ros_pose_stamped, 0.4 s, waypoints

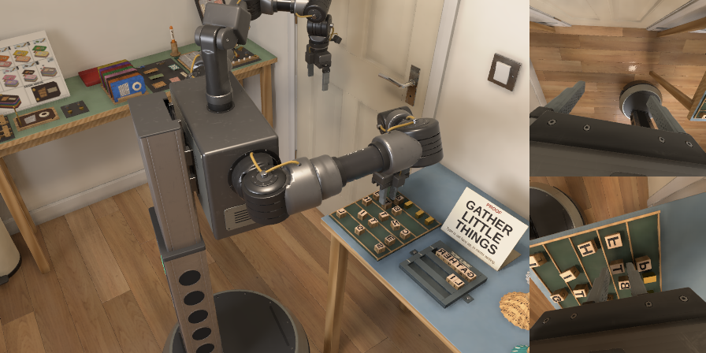R 541 -58 40, 0 0 -100, 98 18 0, 31. L 524 426 225, 0 0 -100, 0 -100 0, 110. Base. Camera -189 -1001 1070, 25 73 -63, 93 -36 -4
right_pose: {position: {x: 0.5407, y: -0.0582, z: 0.0397}, orientation: {x: 0.640, y: 0.768, z: 0.000, w: 0.002}}
right_gripper: {position: 0.0309}
left_pose: {position: {x: 0.5241, y: 0.4263, z: 0.2250}, orientation: {x: 1.000, y: 0.000, z: 0.000, w: 0.000}}
left_gripper: {position: 0.1100}
base: {forward: 0.0000, left: 0.0000, turn_left: 0.000}

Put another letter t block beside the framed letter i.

right_pose: {position: {x: 0.5408, y: -0.0587, z: 0.0224}, orientation: {x: 0.640, y: 0.768, z: 0.001, w: 0.002}}
left_pose: {position: {x: 0.5241, y: 0.4262, z: 0.2250}, orientation: {x: 1.000, y: 0.000, z: 0.000, w: 0.000}}
